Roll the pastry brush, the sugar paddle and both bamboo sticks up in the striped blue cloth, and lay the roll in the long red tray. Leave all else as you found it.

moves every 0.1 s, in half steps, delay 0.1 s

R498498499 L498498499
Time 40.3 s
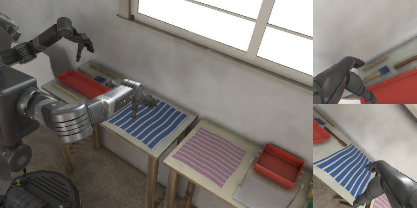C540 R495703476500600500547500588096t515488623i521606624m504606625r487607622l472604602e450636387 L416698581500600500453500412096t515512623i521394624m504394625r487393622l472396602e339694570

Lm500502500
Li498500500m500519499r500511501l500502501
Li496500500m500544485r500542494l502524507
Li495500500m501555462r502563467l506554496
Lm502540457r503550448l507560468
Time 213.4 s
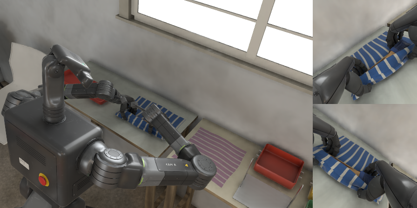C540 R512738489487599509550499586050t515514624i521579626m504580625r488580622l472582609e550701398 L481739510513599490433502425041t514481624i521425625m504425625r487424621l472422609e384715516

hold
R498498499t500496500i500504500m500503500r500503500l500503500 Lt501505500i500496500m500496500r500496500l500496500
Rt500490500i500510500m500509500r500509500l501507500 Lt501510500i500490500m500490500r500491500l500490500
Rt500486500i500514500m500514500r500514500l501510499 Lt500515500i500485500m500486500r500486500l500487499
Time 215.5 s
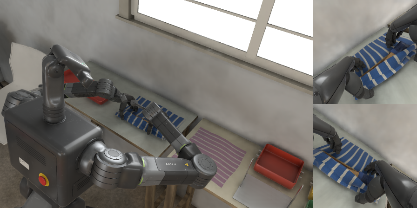C540 R512735489487599509550499586080t515499624i521594626m504594625r488595622l473595607e551700399 L481735510513599491433502425072t515497624i521410625m504410625r487409621l473408608e385713516

R507446486 L486444501
R507458486e509474491 L486456501e495476513
R503470490 L486470501
R501484494
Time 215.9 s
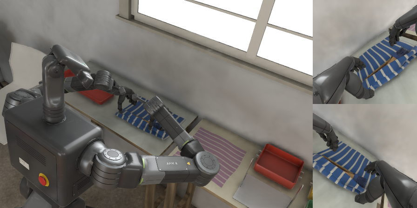C540 R513725487487599509550498586080t515499624i521594626m504594625r488595622l473595607e552695398 L479725511512599491433501425072t515497624i521410625m504410625r487409621l473408608e386708519

L496494500
hold
hold
hold
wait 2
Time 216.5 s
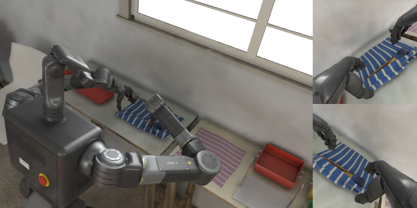C540 R514724486487599509550499586080t515499624i521594626m504594625r488595622l473595607e553693398 L478724511512599491433501425072t515497624i521410625m504410625r487409621l473408608e386707519

R499498497501500498500t500503500i500498500m500496500r500497500l500497501 L497498501t500496500i500505500m500503500r500504500l500506501
R502500496501502498500t500509500i500492500m500491500r500492500l500492502 L495500504502498501500t500491500i500511500m500509500r500509500l500512501
R506500492499504497500t500512500i500489500m500488500r500489500l500491502 L492502507502496501500t500488500i500513500m500512500r500512500l500514501
R510500490497504496500t500512500i500489500m500488500r500489500l500490501 L488504510503494504500t500489500i500513500m500512500r500512500l500512500
R515502485496506495500t500511500i500489500m500488500r500488500l500488500 L484504514502494505500t500490500i500512500m500512500r500512500l500511500
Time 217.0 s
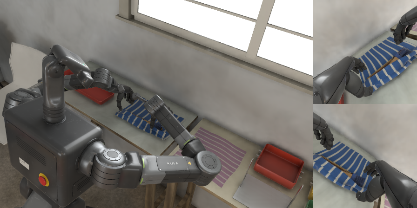C540 R515724486489599509552498586060t515509624i521584626m504584625r488585622l473586609e553694397 L477724512511599492435501424052t515487624i521422625m504420625r487420621l473421609e385707519

R518504483494508494500t500510500i500490500m500495500r500490500l500495500 L483506518503492506500t500490500i500506500m500511500r500510500l500504500
R519504481494508494500t500502500i500495500m500495500r500495500l500495500 L482508522505492507500t500491500i500504500m500505500r500505500l500503500
R517504482495508493500t500502500i500497500r500497500 L482512522505492507500t500497500i500503500m500504500r500503500
R513510484495508493500t500503500i500497500m500499500 L484516517504492505500i501500500m500501500l500502500
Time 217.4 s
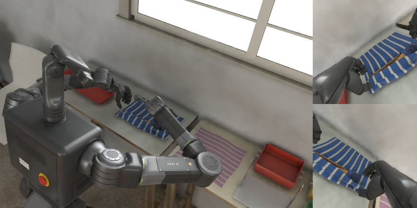C540 R519725482493600506556499583042t515518624i521574626m504575625r488575622l473577609e553693396 L473726516507600495439500421030t515476624i521431625m504431625r487431621l473429609e384707520

R511516488496506495500t501516497i500490498m500496499 L487522511503494504500t501492498i500504499m500504499
R508520493t500501500i500499500m500499500 L493526505t500498500i500501500m500501500
R506522494t500497500i500503500 L496530503t501492498i500504499m500502499
R502524496 L500532500t500502501i500499501m500499501
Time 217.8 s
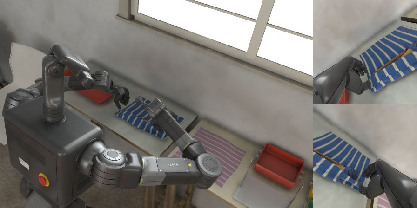C540 R521729481495600503558500581031t515525624i521569625m504572625r488574622l473576609e553694394 L471731518505600497441500419024t515472624i521433625m504434625r487432621l472430609e382708519

R499524497 L498530499
R498522499 L498524499
R498518499 L498520499
R500512500 L498514499
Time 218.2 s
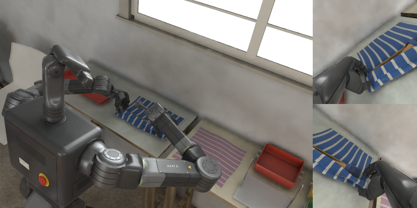C540 R521734480495600503558500581037t515520624i521573625m504573625r488574622l473576609e553696393 L471737519505600497441500419026t515473624i521432626m504433626r487432621l472430609e380711518

R498508499 L498508499
hold
hold
hold
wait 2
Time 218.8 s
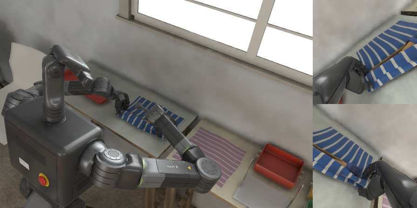C540 R521735480495600503558500581037t515520624i521573625m504573625r488574622l473576609e553697393 L471738519505600497441500419026t515473625i521432626m504433626r487432621l472430609e379712517

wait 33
Rt500504500i500496500m500496500r500495500l500496500 L497500496t500495500i500505500m500506500r500504500l500505500
Rm500495500l500495500 L497502494i500506500r500505500
Rt500504500i500496500m500495500r500494500l500495500 L495502493t500495500i500506500m500506500r500505500l500505500
Rt500503500i500495500m500495500r500494500l500495500 L494500494t500495500i500506500m500506500r500505500l500506500
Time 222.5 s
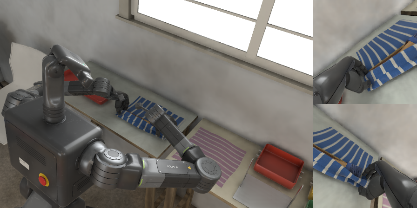C540 R521735480495600503558500581032t515523624i521570625m504569625r488570622l473572609e553697393 L471739518505600497441500419018t515470625i521436626m504437626r487435622l472434609e379712517

Rt500503500m500495500r500494500l500495500 Lt500495500i500506500m500506500r500505500l500506500
Rt500503500i500495500m500495500r500494500l500495500 Lt500495500i500506500m500506500r500505500l500506500
Rt500503500i500495500m500495500r500494500l500495500 Lt500495500i500507500m500507500r500505500l500506500
Rt500504500i500495500m500495500r500494500l500495500 Lt499495499i500507499m500507499r500505500l500506500
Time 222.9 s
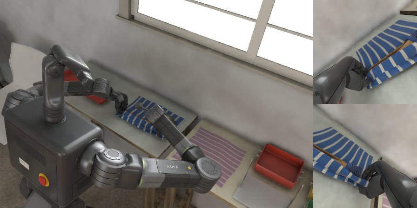C540 R521735480495600503558500581023t515527624i521565625m504563625r488563622l472566609e553697393 L470739518505600497441500419006t516464625i521443626m504444626r487441622l472441609e379712517

Rt500504500i500495500m500495500r500494500l500495500 Lt499494500i500508499m500507499r500505500l500506500
Rt500504500i500495500m500495500r500494500l500495500 Li500507498m500505499r500505500l501506500
Rt500504500i500495500m500495500r500494500l500495500 Lt500497499i500503499m500502499r500506500
Rt500504500i500495500m500495500r500494499l500495500 Lt501485495i499508497m501505498r500506500
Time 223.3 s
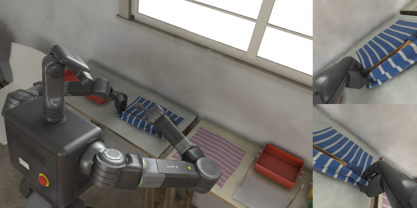C540 R521735480495600503558500581012t515531624i521558625m504557625r488555622l472560609e553697393 L471739518505600497441500419000t515462626i522448626m503451626r487447622l472448610e379712517

Rt500504500i500495500m500495500r500494499l500495500 Lt502475489i498514494m501508496
Rt499504500i500494500m500495500l500495500 Lt503468485i498518492m501510495
Rt499504500i500494499m500495500l500494500
Rt500505500i500494498m500496499 Li498519492
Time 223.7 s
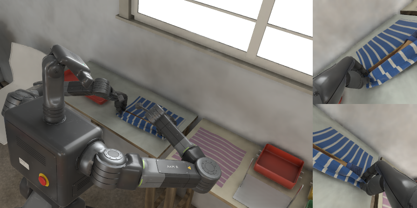C540 R521735480495600503558500581001t515536624i521553626m504551626r488548621l472554609e553697393 L471739518505600497441500419000t516461625i521448626m503453625r487453622l473451610e379712517

Rt500505500m500497500
Rt500506500
Rt500504499i500499500m500499499
Rt502516494i499492497m501495497
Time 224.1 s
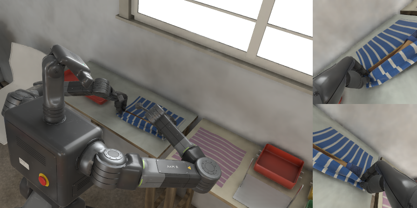C540 R521735480495600503558500581000t515537625i521550625m504548626r488547621l472549609e553697393 L471739518505600497441500419000t517460625i522447626m503456624r487453622l473451610e379712517

Rt503526489i499486494m501492495
R500496500t504531486i498482492m501490495 L500496500499500502500
R500492500497502501500 L500494500
R502488501496502503500i496483493 L501488503496500503500
